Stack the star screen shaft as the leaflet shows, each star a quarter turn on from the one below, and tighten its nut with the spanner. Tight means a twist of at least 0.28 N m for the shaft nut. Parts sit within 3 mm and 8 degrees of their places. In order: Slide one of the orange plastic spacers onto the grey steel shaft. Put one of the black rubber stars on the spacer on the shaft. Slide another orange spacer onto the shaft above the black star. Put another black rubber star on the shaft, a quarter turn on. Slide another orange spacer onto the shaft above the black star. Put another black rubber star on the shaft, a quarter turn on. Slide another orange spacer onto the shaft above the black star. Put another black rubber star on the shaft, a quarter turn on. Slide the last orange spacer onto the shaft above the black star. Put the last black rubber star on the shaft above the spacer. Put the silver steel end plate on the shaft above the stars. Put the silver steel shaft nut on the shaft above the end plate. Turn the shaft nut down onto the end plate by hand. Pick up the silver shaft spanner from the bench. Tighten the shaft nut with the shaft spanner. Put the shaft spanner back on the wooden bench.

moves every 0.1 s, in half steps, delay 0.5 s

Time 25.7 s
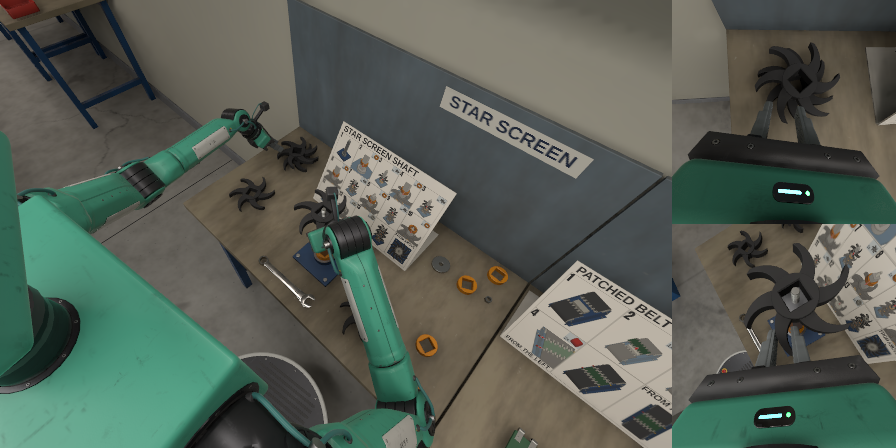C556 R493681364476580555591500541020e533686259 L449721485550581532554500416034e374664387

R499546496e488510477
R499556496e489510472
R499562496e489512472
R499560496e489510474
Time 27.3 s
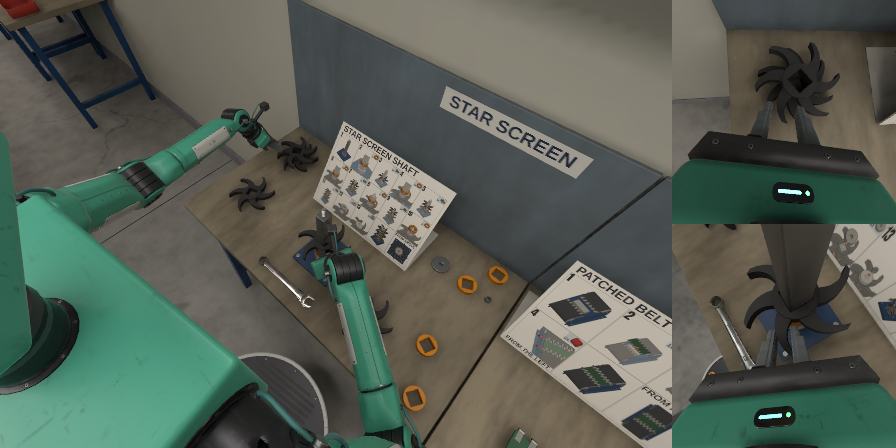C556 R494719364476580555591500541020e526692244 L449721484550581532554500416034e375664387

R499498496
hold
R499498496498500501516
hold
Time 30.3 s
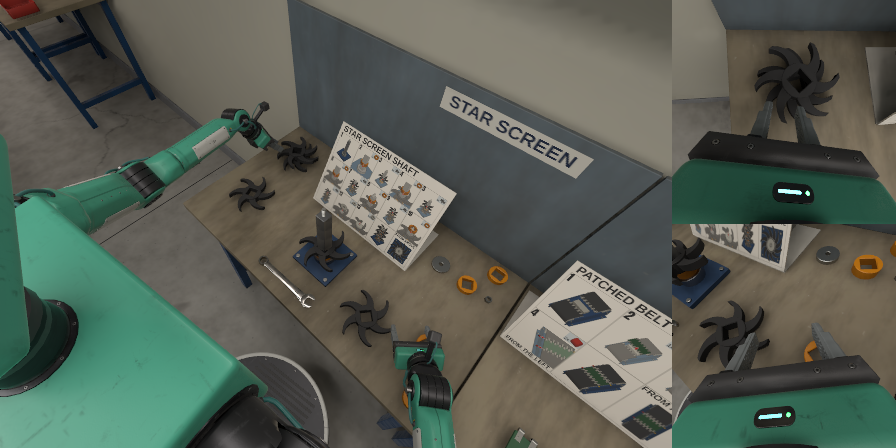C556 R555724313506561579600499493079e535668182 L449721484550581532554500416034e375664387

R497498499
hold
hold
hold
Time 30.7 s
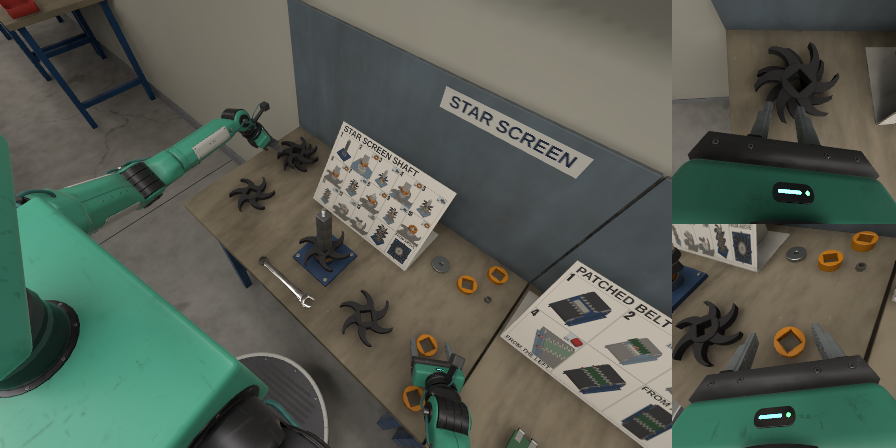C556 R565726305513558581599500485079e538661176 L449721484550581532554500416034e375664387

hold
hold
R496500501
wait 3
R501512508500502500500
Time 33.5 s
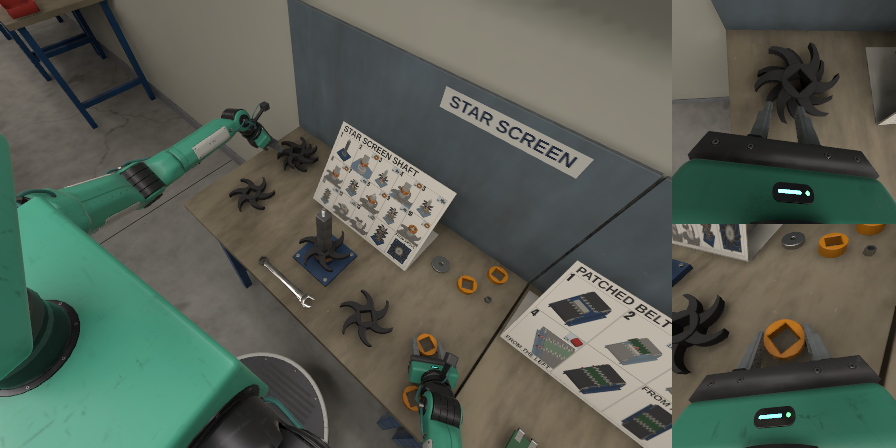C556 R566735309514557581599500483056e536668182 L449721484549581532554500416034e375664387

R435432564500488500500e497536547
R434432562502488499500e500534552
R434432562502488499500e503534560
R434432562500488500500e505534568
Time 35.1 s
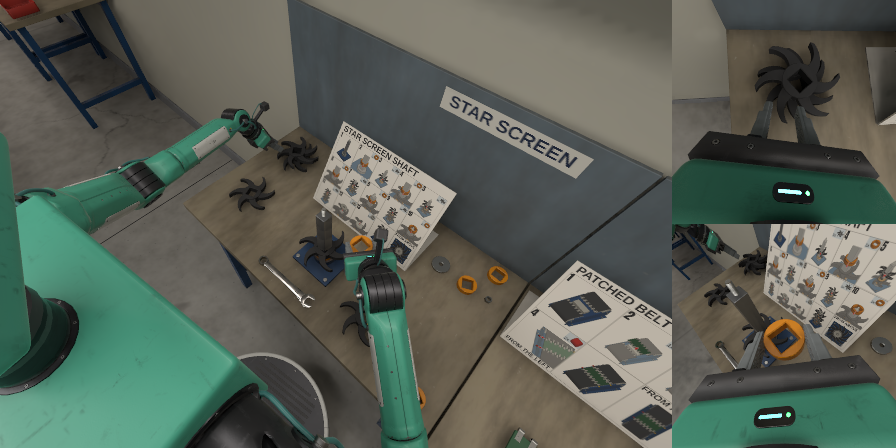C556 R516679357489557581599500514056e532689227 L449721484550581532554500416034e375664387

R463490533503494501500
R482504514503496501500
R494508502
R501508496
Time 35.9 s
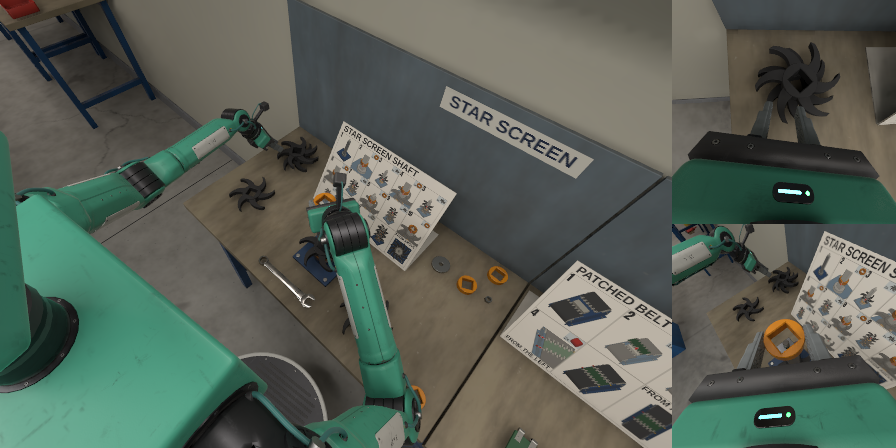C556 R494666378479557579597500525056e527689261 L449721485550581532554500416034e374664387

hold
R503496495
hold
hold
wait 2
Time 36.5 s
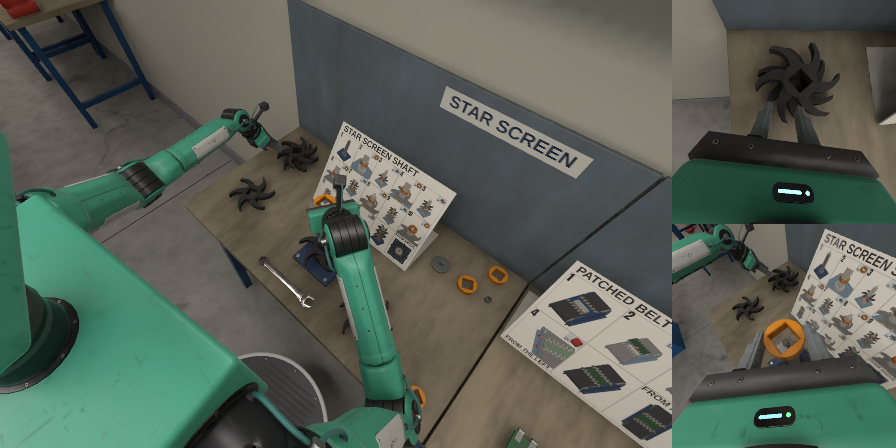C556 R494667377479557579597500525056e527689260 L449721485550581532554500416034e375664386

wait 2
R496510506
R492522513499502498500
R494538508
R498546501
R501540496
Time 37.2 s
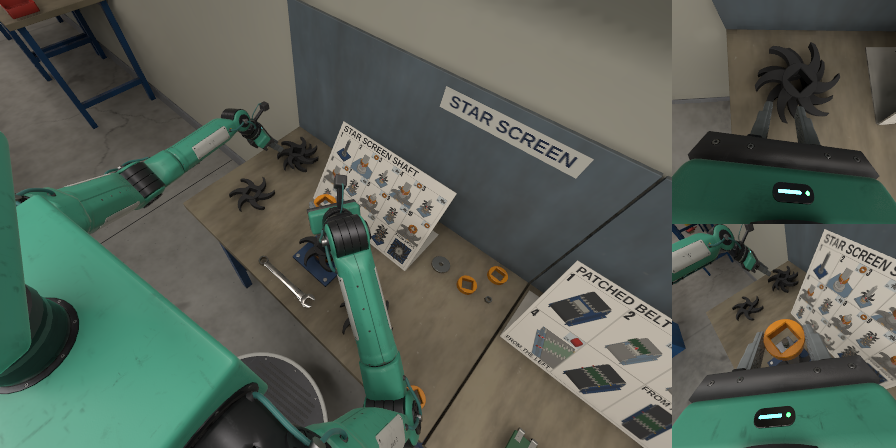C556 R495666377479557579597500525056e528689260 L449721485550581532554500416034e375664387

R501530496
R501520496
R499514498
R501510497
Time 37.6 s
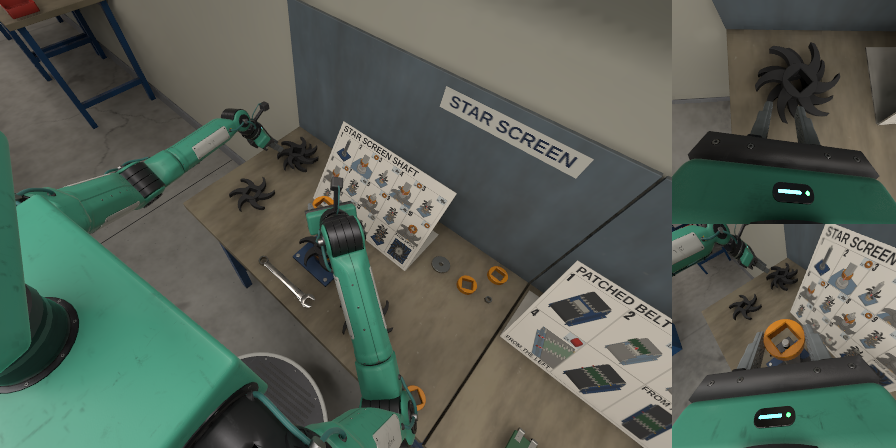C556 R494673380480558579597499524056e526690260 L449721485550581532554500416034e375664387

R501508497
R501504497
hold
hold
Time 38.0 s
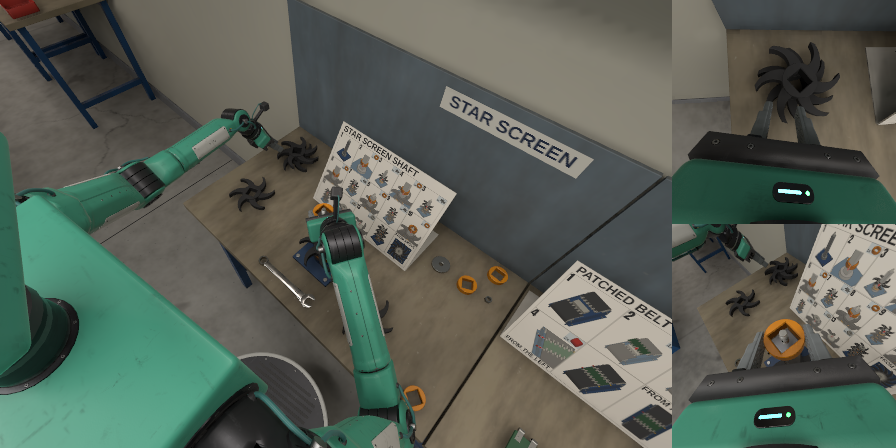C556 R494679379480557579597499525056e524691256 L449721484550581532554500416034e375664387

hold
R499514496
R499532496
R501554497
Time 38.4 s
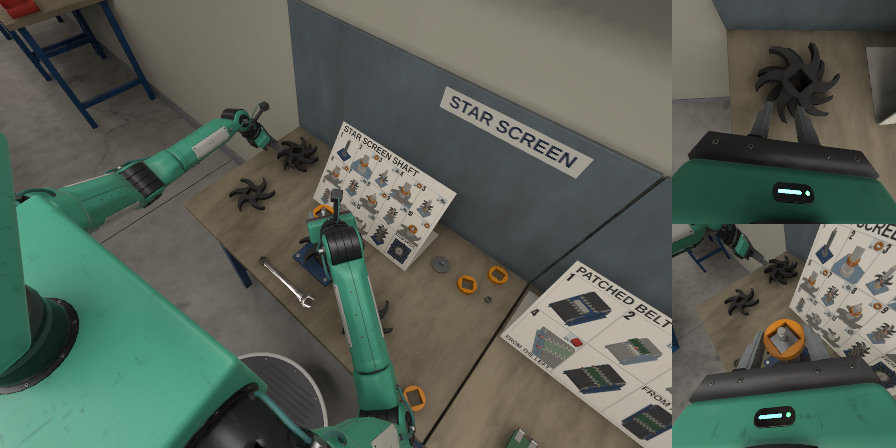C556 R494681379480558579597499525056e524692255 L449721484550581532554500416034e375664387

R501568497
R501580496
R501582497
R501586497
R501582497
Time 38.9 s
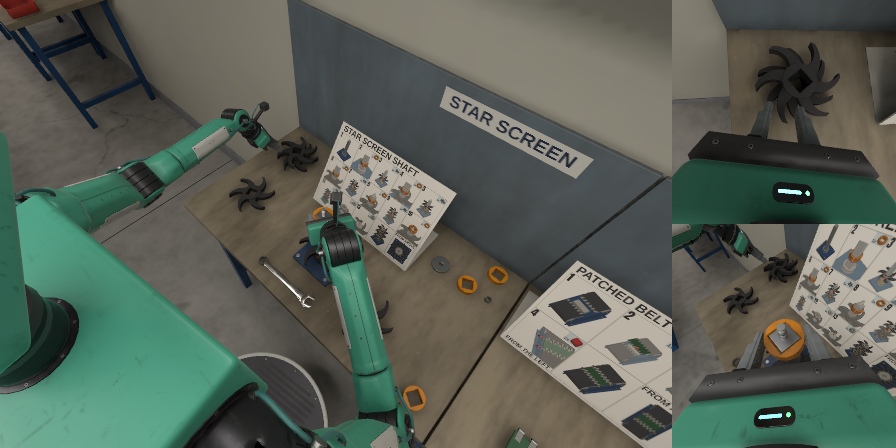C556 R494684379480558579597499524056e524692253 L449721485550581532554500416034e375664387

R501576497
R499560498
R501542497
R501524497
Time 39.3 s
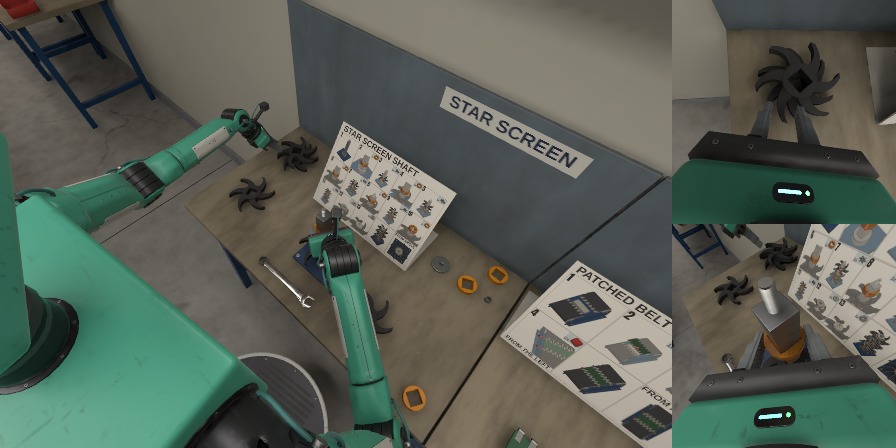C556 R494701380480558579597499525056e521694247 L449721484550581532554500416034e375664387

R499510498
hold
hold
R501498497500500500516
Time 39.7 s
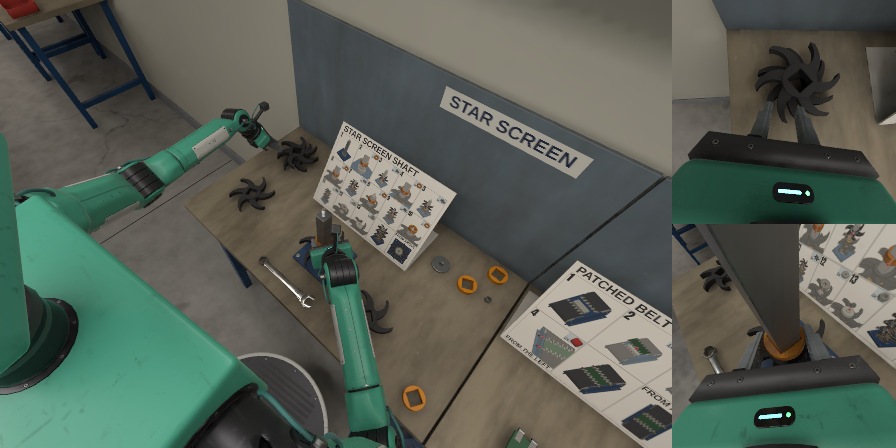C556 R494717380480557579597499525056e519695244 L449721485550581532554500416034e375664387

hold
hold
hold
hold
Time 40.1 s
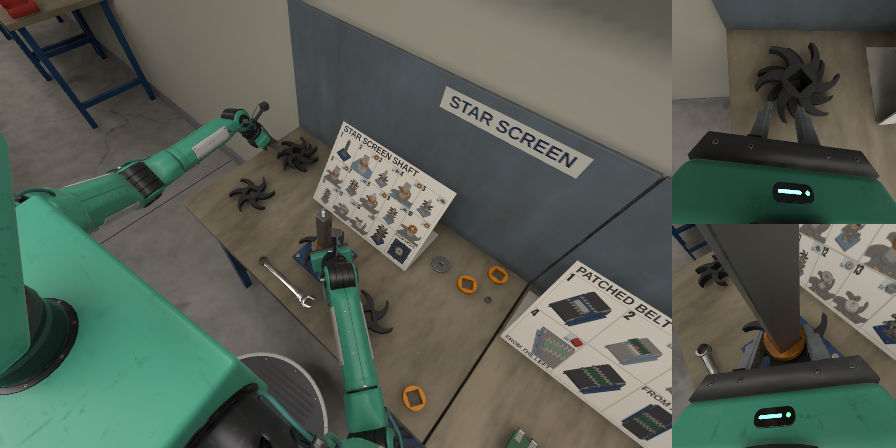C556 R494720380481557579597499524056e518696244 L449721484550581532554500416034e375664387

hold
R504486480
R508474461
R514462441
R518458427500500500462
R526474413496500499500
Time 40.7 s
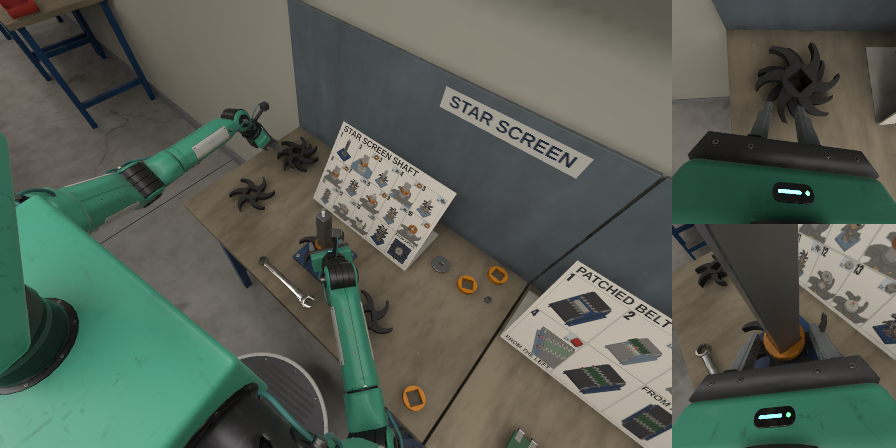C556 R494720380480558579597499524072e518696244 L449721484550581532554500416034e375664387

R535498402489498499500
R540516396485498499500
R544526397484498497500
R543530395484498497500
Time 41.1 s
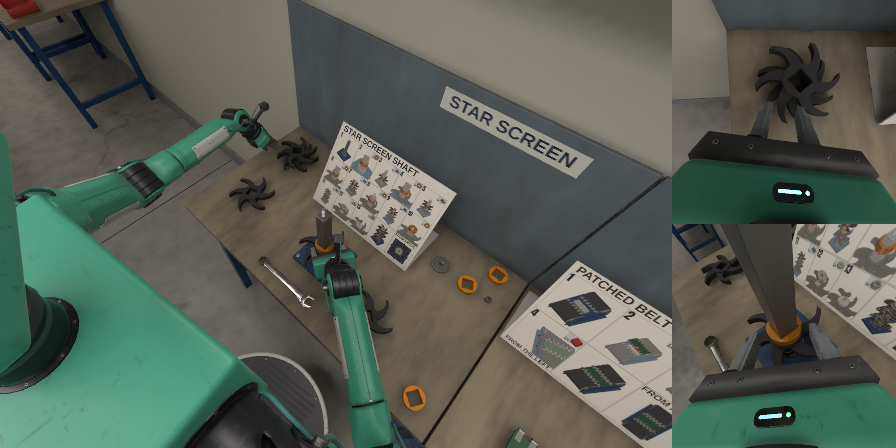C556 R496714371481558579597499524072e521695237 L449721485550581532554500416034e375664387

R543530393484500497500
R543530393482500495500
R542530396484498495500
R541528400484498497500
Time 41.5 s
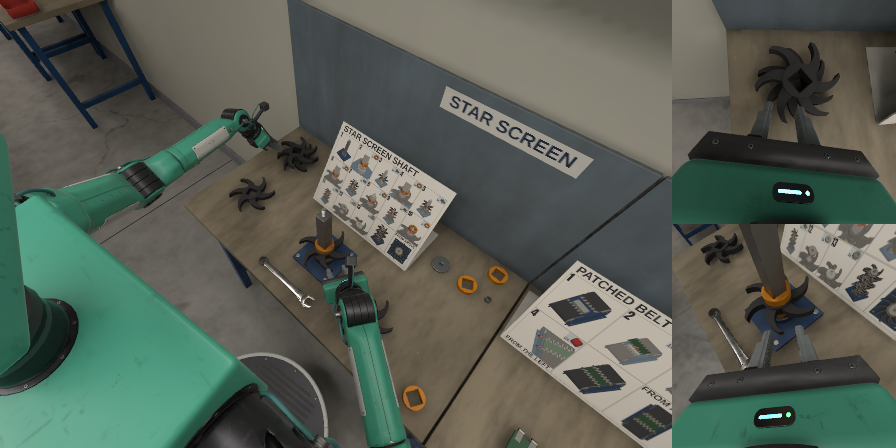C556 R504715350481564574597500525034e529690220 L449721484550581532554500416034e375664387

R538526410485500499500
R528518432489500497500
R518512452493500498500
R509504476
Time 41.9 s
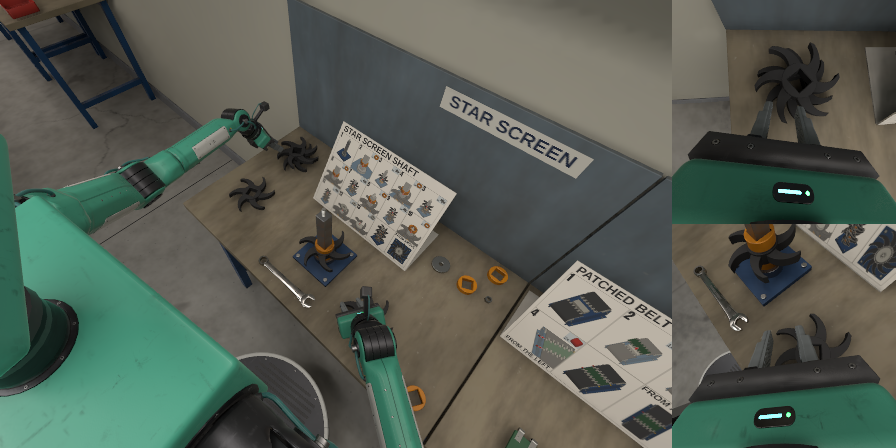C556 R514721328483573566597500526034e537680202 L449721484550581532554500416034e375664387

hold
hold
hold
hold
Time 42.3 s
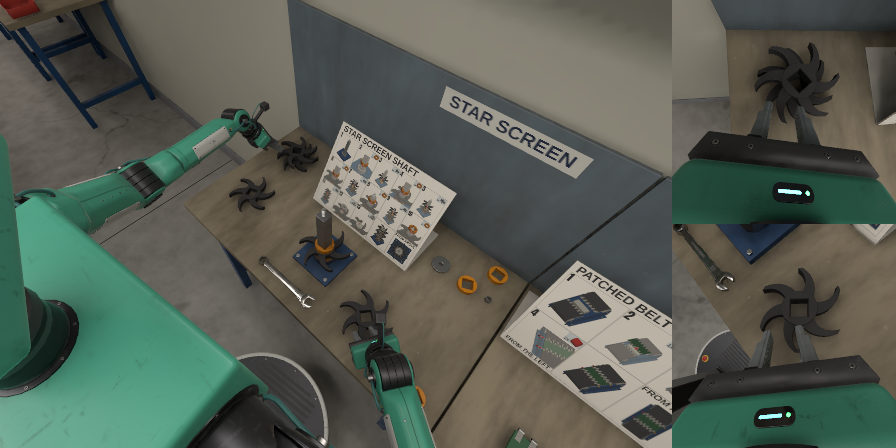C556 R521726312484579559596500526034e543667189 L449721484550581532554500416034e375664387

hold
R497500499
R498500501
R498500501
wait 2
R499514509
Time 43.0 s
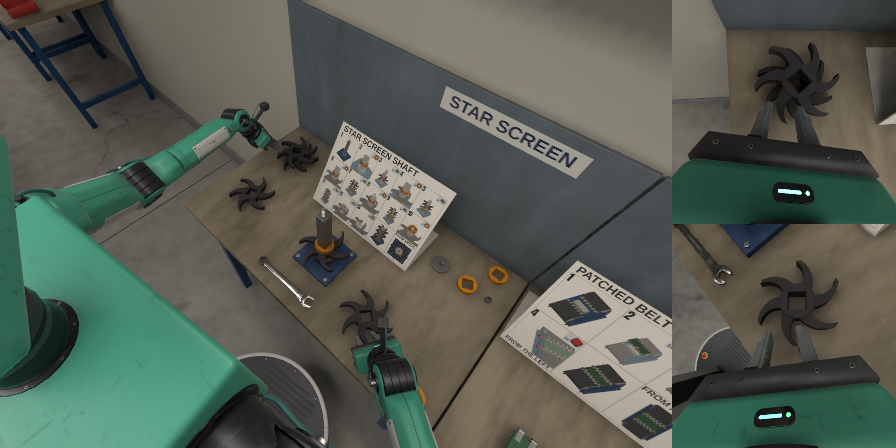C556 R522726310484580558597500526034e544665187 L449721484550581532554500416034e375664387

R499530517
R499540517
R497542509500502500500
R499538503
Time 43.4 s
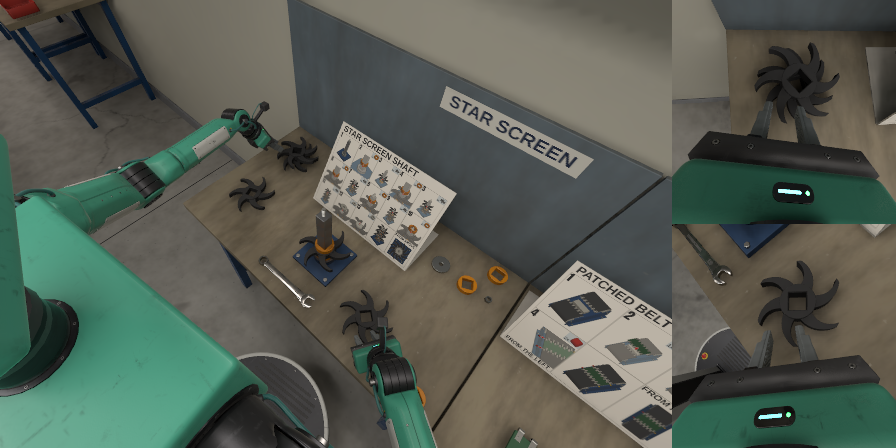C556 R522727310484580558597500526034e544665188 L449721484550581532554500416034e375664387

R499530498
R499516498499500498500
hold
hold
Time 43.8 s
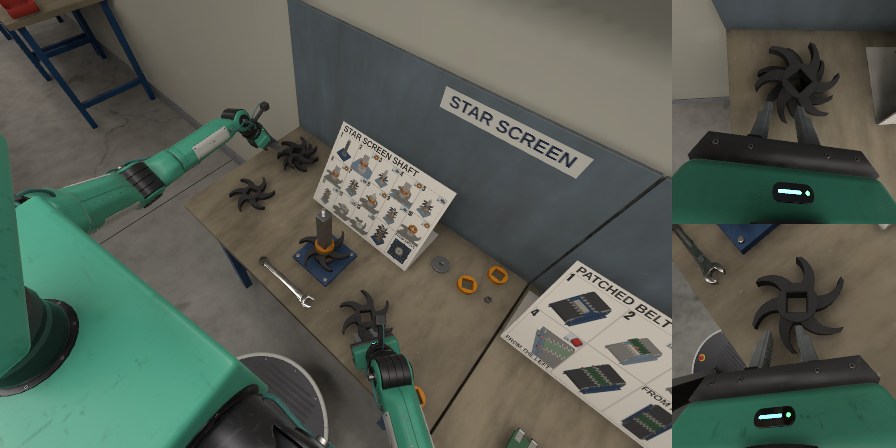C556 R522733313484580558597500526034e542669190 L449721484549581532554500416034e375664387

R499498498500500500466
hold
hold
hold
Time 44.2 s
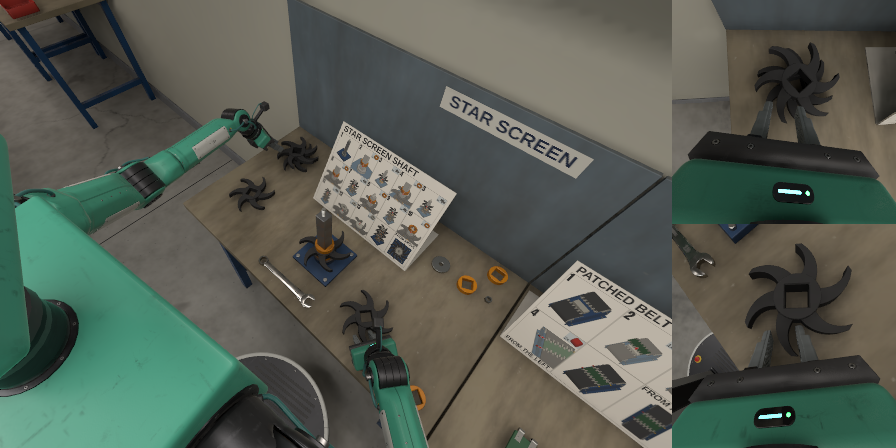C556 R522739314485580558597500525034e540672192 L449721484550581532554500416034e375664387

hold
hold
R500480500
R499456503500498500500e522486503
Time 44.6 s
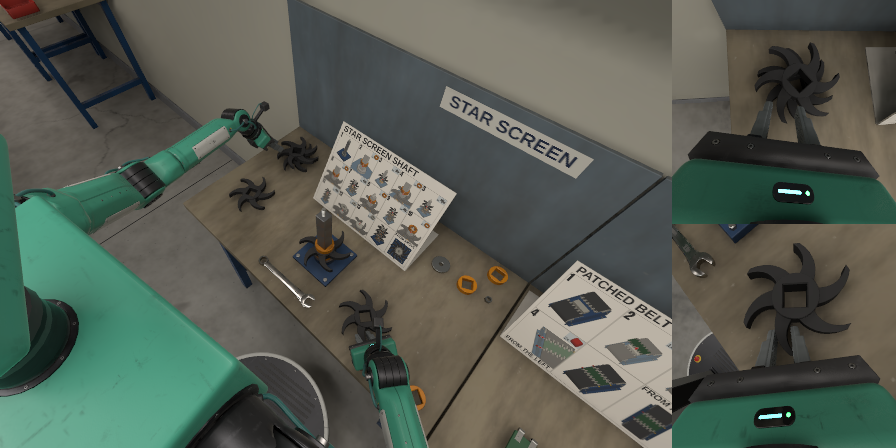C556 R522739314485580558597500525021e540672192 L449721484550581532554500416034e375664387

R499430515500492500500
R499414530500486500500
R498404545503482501500
R497406554503480501500
R496406558502478499500
R496406558500478500500
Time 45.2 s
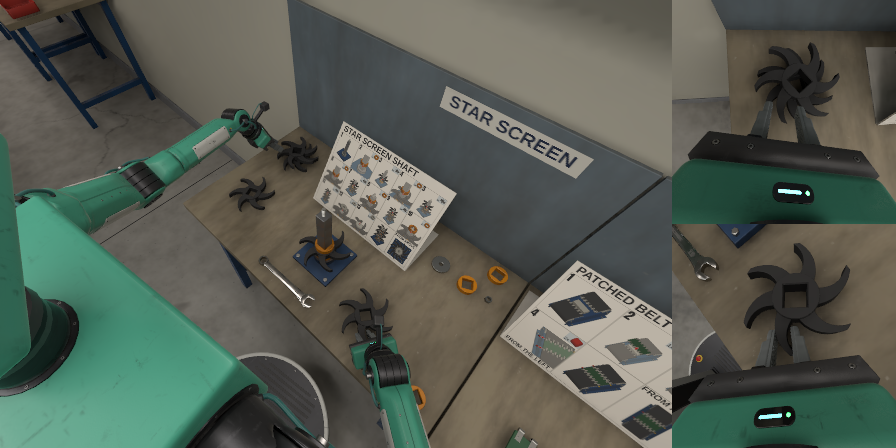C556 R522735314485580558597500526021e541671192 L449721484550581532554500416034e375664387

R496408558500478500500
R496406558502478499500
R495408556502478499500
R493406557503478501500
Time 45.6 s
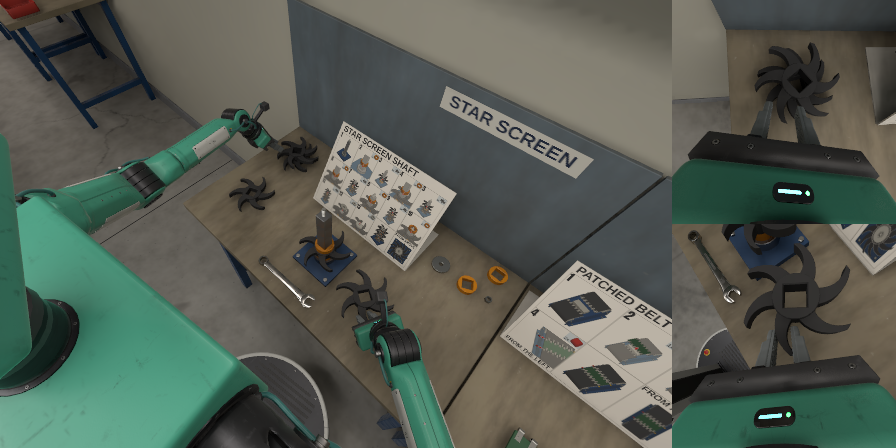C556 R521716323477580555593500537021e550668201 L449721484549581532554500416034e375664387

R490408560503478501500
R486410559500478500500
R476412561500478500500
R466416557502478499500
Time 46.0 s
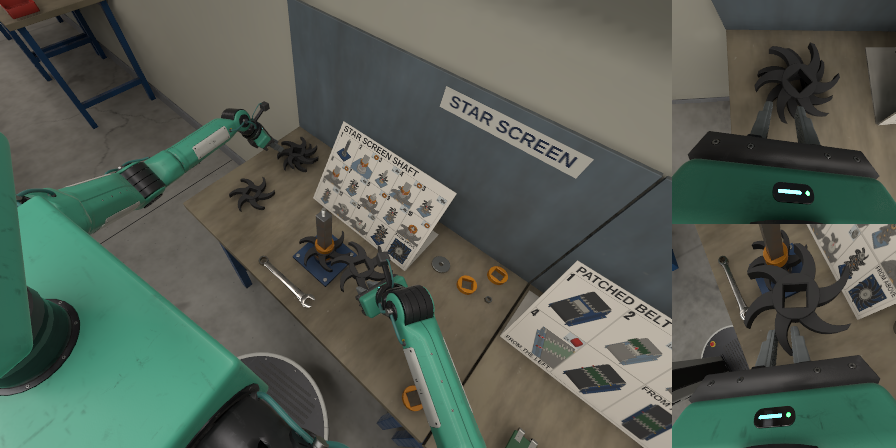C556 R520697336469581551585500552021e558668218 L449721484549581532554500416034e375664387

R449426557503478501500
R437442552503478501500
R440482541503480501500
R454520528503486501500
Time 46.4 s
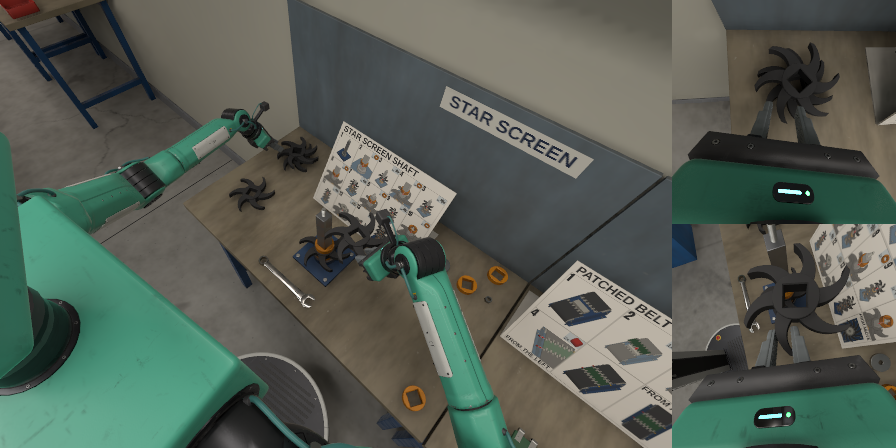C556 R518677348461580545575500566021e563665239 L449721484549581532554500416034e374664387

R474534511
R492530501502498499500
R501522496
R501512496
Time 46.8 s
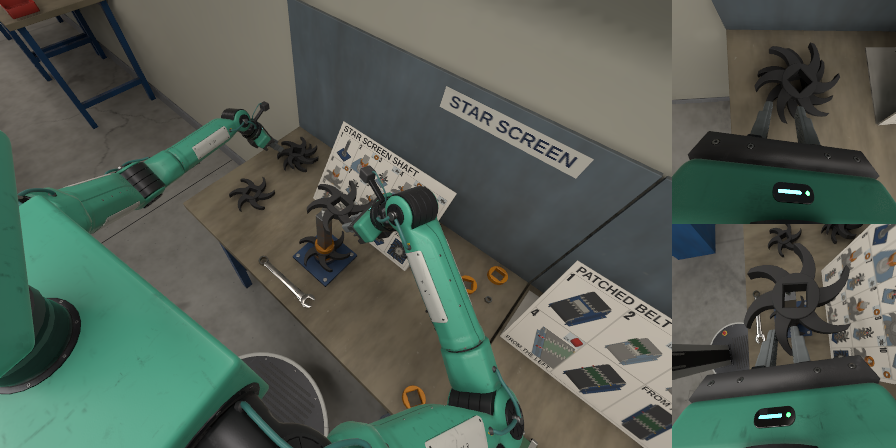C556 R507662361453580538563501577020e562661262 L449721484550581532554500416034e374664386

R501502497
hold
hold
hold
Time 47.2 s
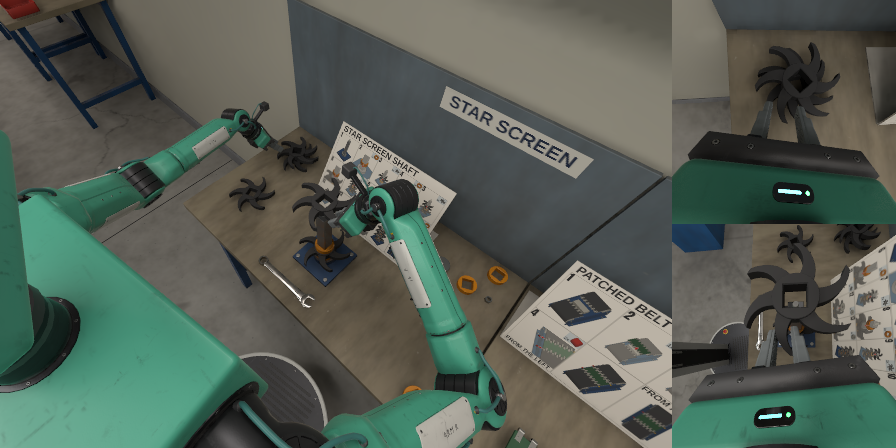C556 R501668365451580535558500581020e558663267 L449721485550581532554500416034e374664386

hold
hold
R501498496
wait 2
R501496497
hold
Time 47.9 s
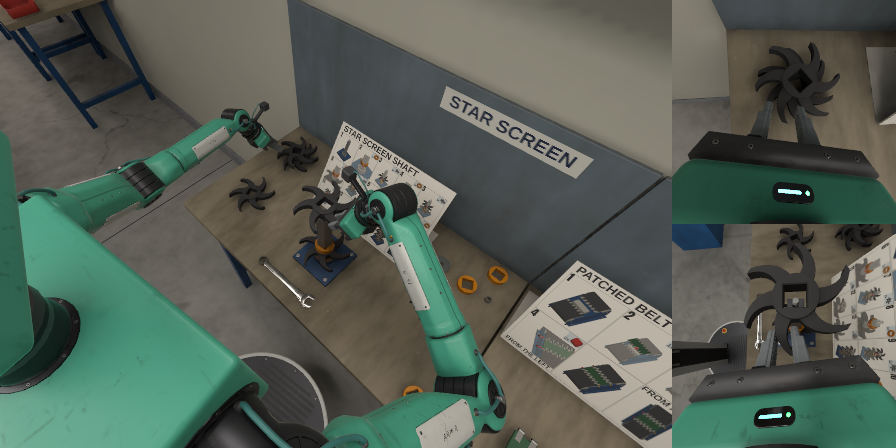C556 R501670365451580535558500581020e558664266 L449721484550581532554500416034e374664386

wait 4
R494508502
R491520505
R492530502
R496532499
R499528496e487516492
R499518496
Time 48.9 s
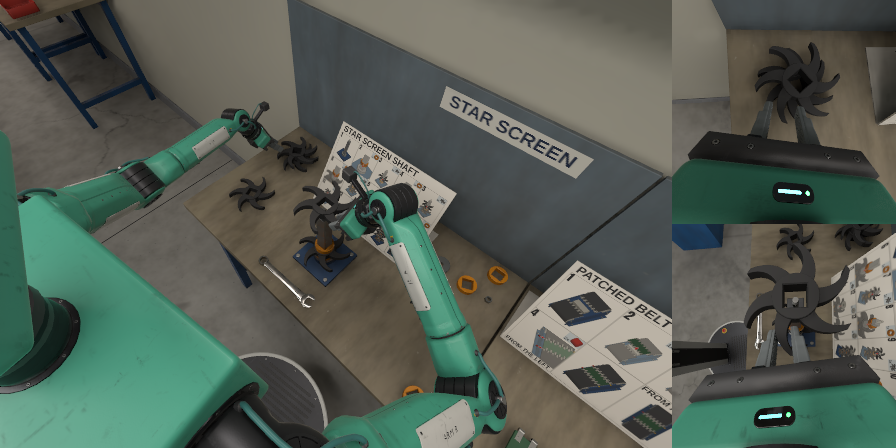C556 R501670364451580535558500581020e558663266 L449721484550581532554500416034e374664386

R499510496
R499508498
R501506497
R503502495
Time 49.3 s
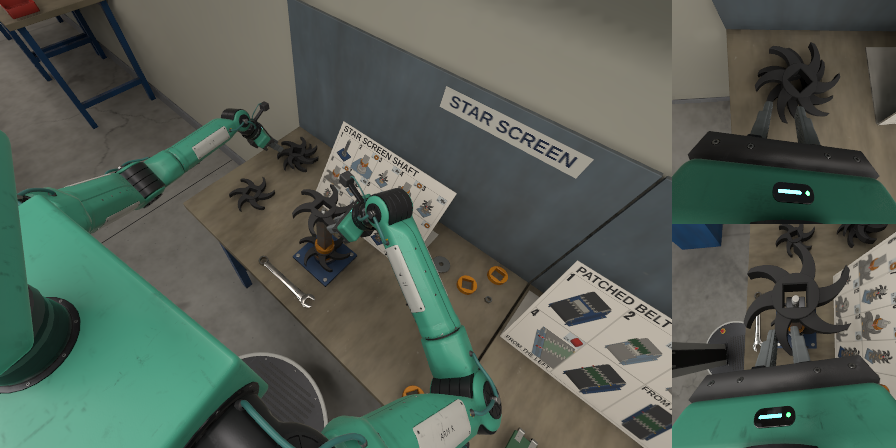C556 R500676366451580535558500581020e557666265 L449721485550581532554500416034e374664386

R501502496
R499502498
hold
R497498499
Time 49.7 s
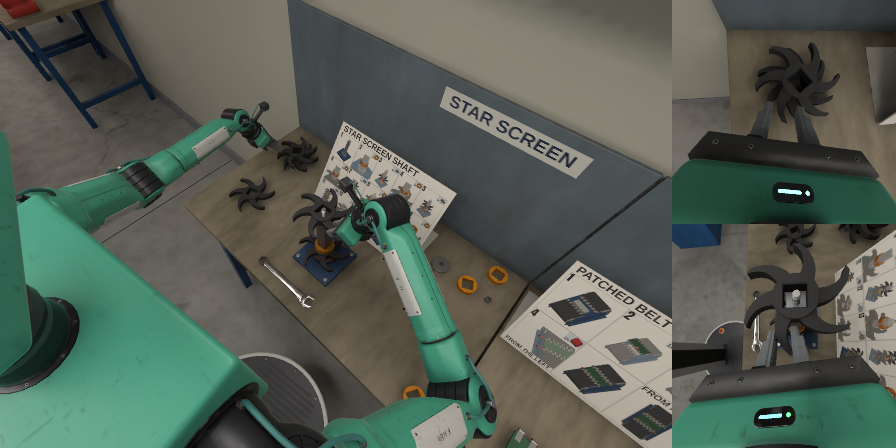C556 R500679366451580535558500581020e555668264 L449721484550581532554500416034e374664386

R497498497
R498500494
R499500496
R499502496
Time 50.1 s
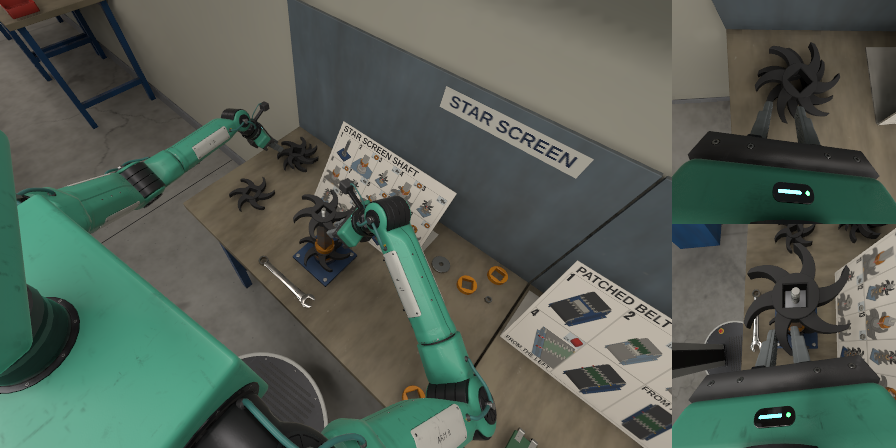C556 R500680366451580535558500581020e555668263 L449721485550581532554500416034e374664386

hold
hold
hold
R499512496
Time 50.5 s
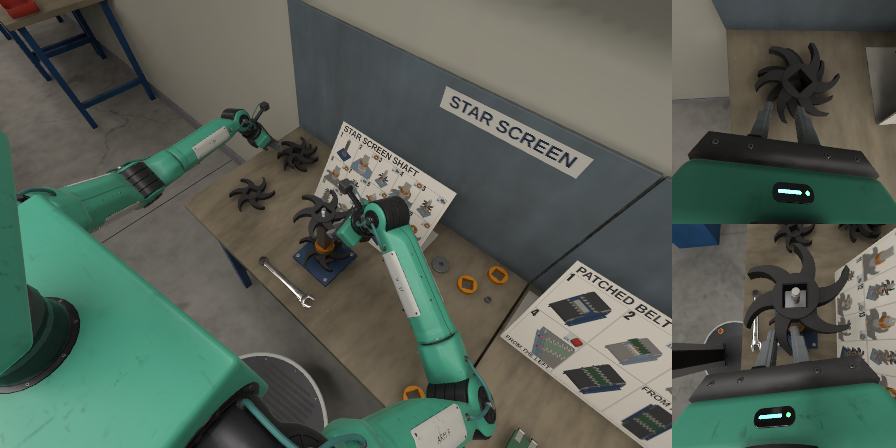C556 R500680366452580535558500581020e555668263 L449721485550581532554500416034e374664386

R499528496
R499542496
R499550496
R499556496
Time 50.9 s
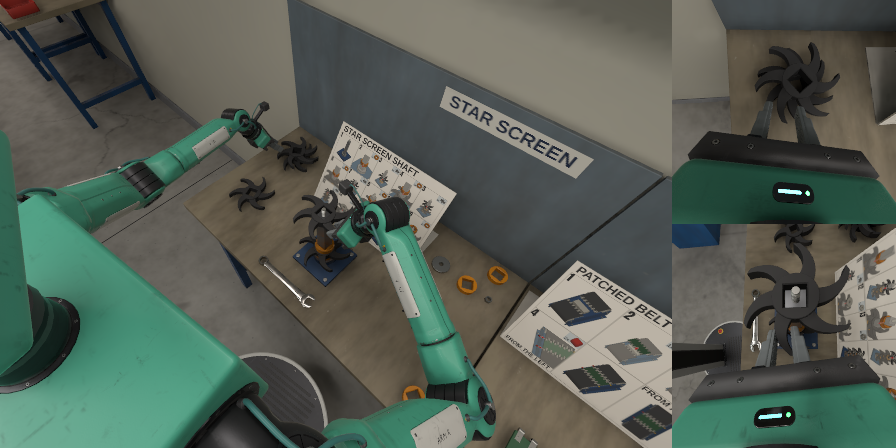C556 R500681366451580535558500581020e555668263 L449721485550581532554500416034e374664386

R499556496
R499558496
R499558496
R499558496
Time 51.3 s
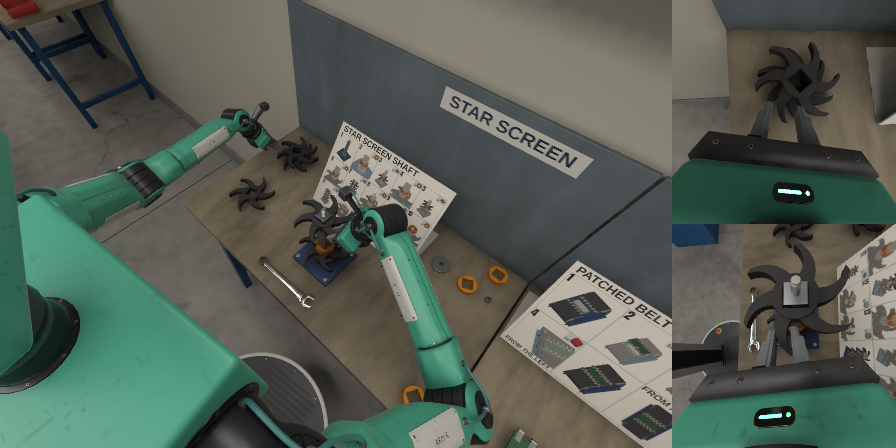C556 R500688366451580535558500581020e554670261 L449721484550581532554500416034e374664386

R499554496
R499552496
R499544496e484516495
R499532496
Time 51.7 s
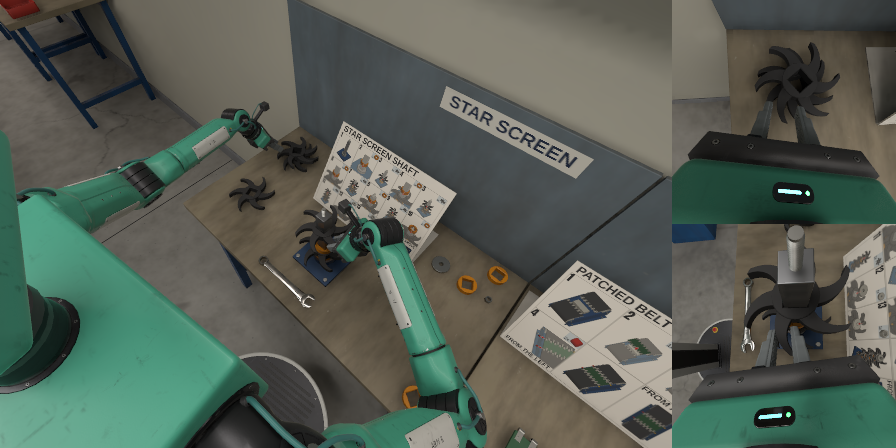C556 R500700366451580535558500581020e552673258 L449721484550581532554500416034e374664386

R499522496
hold
hold
R499500496
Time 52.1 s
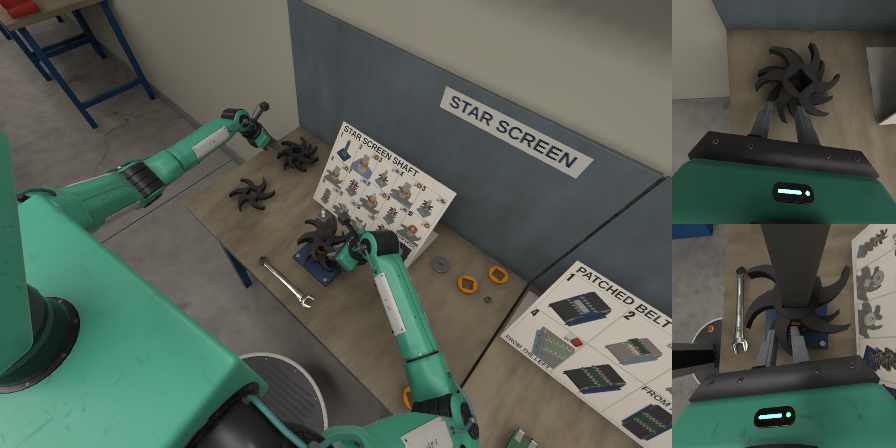C556 R500712366452580535558500581020e549676256 L449721485550581532554500416034e374664386

hold
R499500496500498500516
hold
hold
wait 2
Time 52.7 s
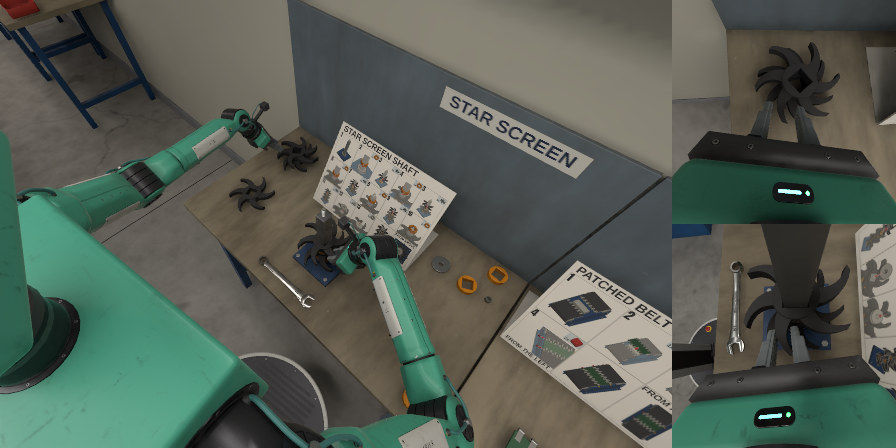C556 R500716366451580535559500581020e547678255 L449721484550581532554500416034e374664386

hold
R512482492
R524466484500502500500
R547454476500508500500
R566458476502514499540
R585478485503524501540
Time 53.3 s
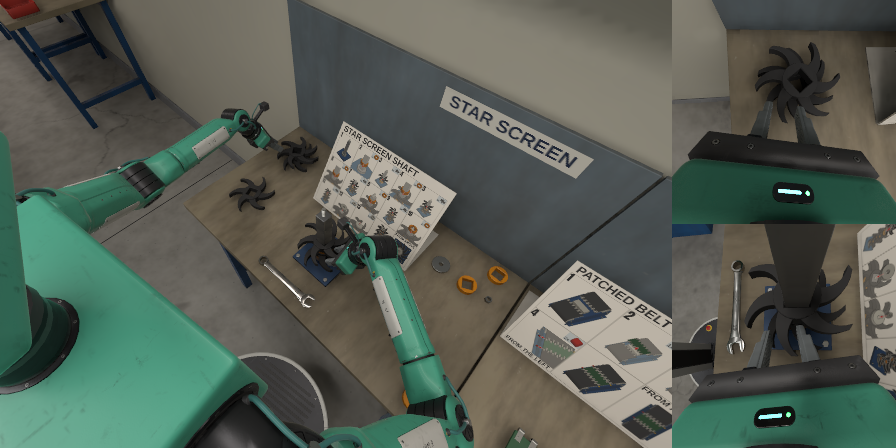C556 R500716366451580535558500582036e547678255 L449721484550581532554500416034e374664386

R592502493503534501539
R596514498504538501500
R599516499504538501500
R596516498504538501500e498502469
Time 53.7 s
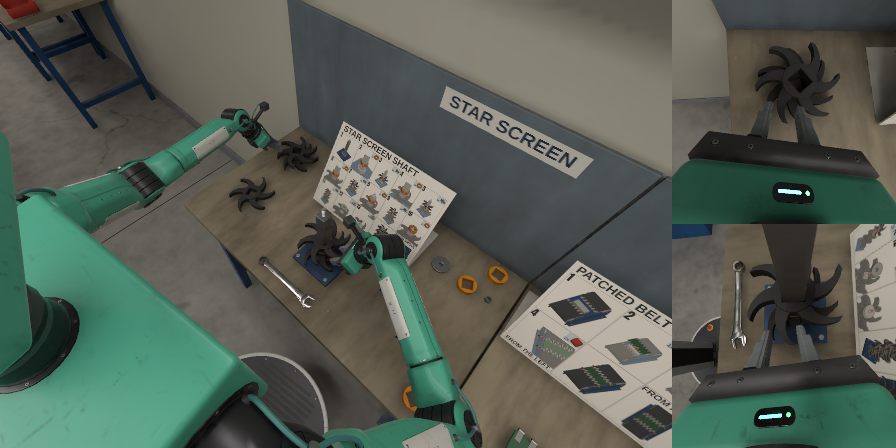C556 R505710363452580536560500580036e551675252 L449721485550581532554500416034e374664386

R598516497504538499500e497504472
R598514497504538499500
R600514497504538499500
R600514497504540501500
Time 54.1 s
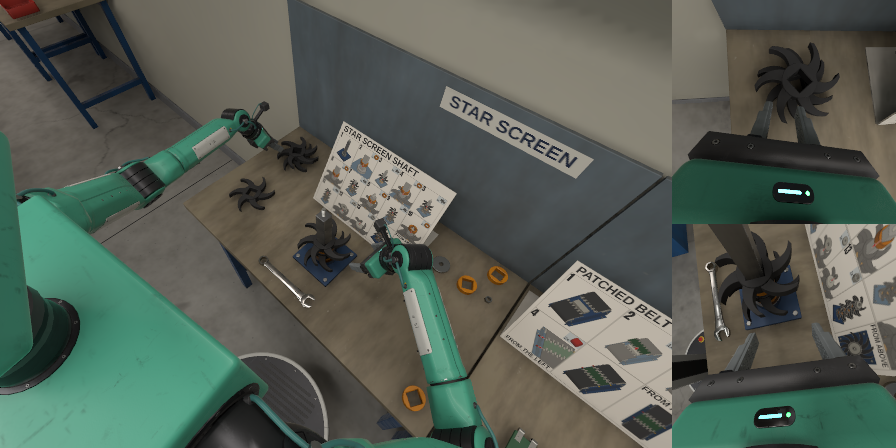C556 R524709362461579548576499565080e555673243 L449721484550581532554500416034e374664386

R597516495504540501500
R597516495504538499500
R597514495504538499500
R597514495504538499500
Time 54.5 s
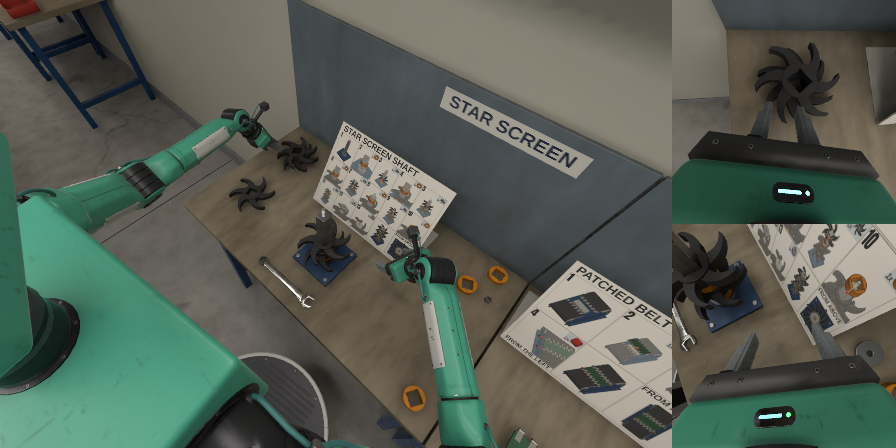C556 R545713362475577558591497542080e555673236 L449721484550581532554500416034e374664387

R597514495504538499500
R599514495504538499500
R597514495504538499500
R597512495504538499500
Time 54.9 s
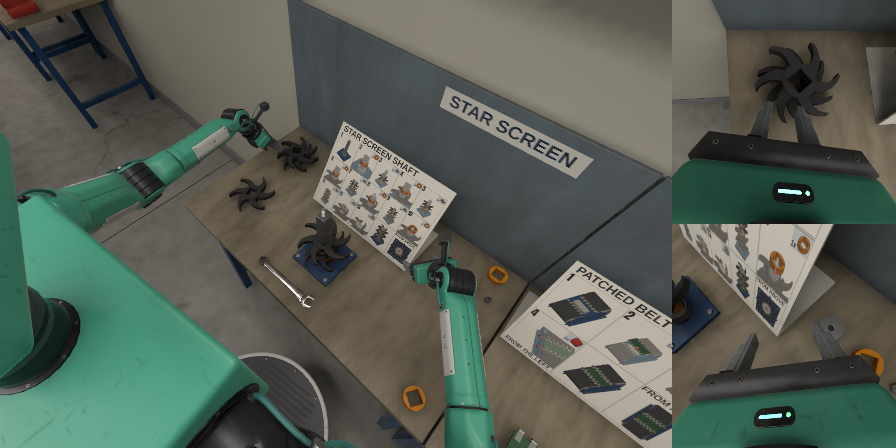C556 R567716361493575565599497514080e555673233 L449721484550581532554500416034e374664387

R599512493504538499500
R601512492504540499500
R597514493503538501500
R592512493504536499500
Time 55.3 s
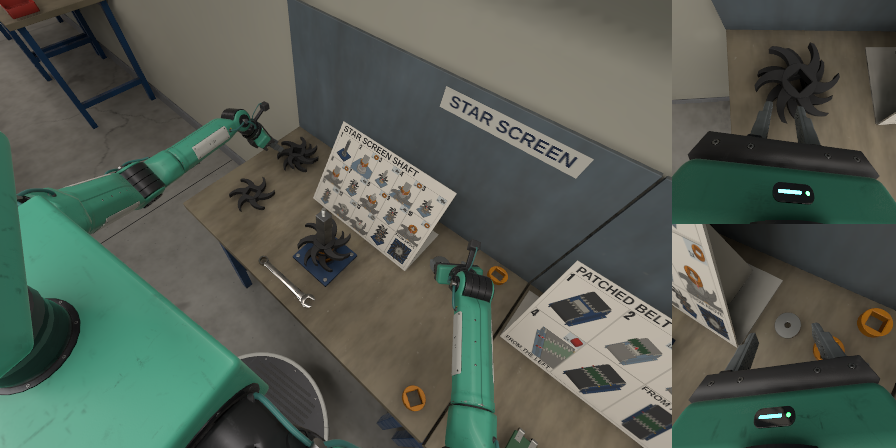C556 R588720361511574566599498486080e554674235 L449721484550581532554500416034e374664387

R586510493504534499500
R563508494502526499500
R539502496500518500500
R520500496
